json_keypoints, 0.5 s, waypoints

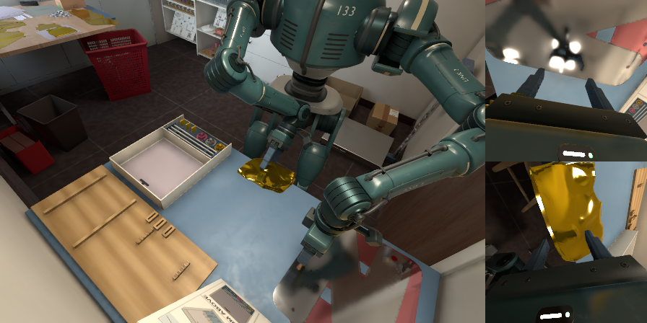R 290 1 779, 67 -13 -73, 72 -13 68, 70. L 517 206 829, -1 1 -100, 98 -22 -1, 80. Base. Camera 820 120 1371, -63 -25 -74, -45 89 8
{"right": {"points": [209.3, 15.9, 866.5, 257.8, 6.7, 748.3, 322.2, -4.8, 809.7]}, "left": {"points": [518.0, 205.4, 948.6, 565.9, 195.5, 828.2, 468.5, 217.2, 829.0]}, "base": [0.0, 0.0, 0.000]}

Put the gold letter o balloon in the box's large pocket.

{"right": {"points": [214.4, 14.6, 886.2, 276.2, 3.1, 780.5, 314.7, -3.9, 817.5]}, "left": {"points": [517.8, 206.2, 948.3, 565.8, 196.3, 827.9, 468.4, 217.9, 828.6]}, "base": [0.3, 0.3, 0.000]}
